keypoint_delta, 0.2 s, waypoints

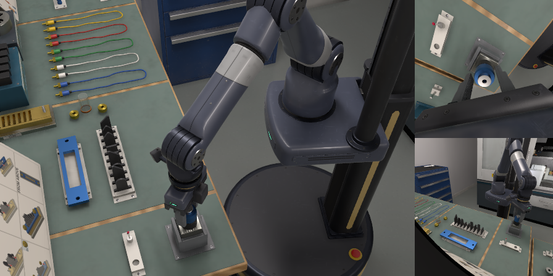R -47 940 607, 0 100 0, 43 0 90, 47. Base. Camera 1054, 0 75 66, 100 0 0

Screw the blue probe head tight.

R500500500516500508486500492
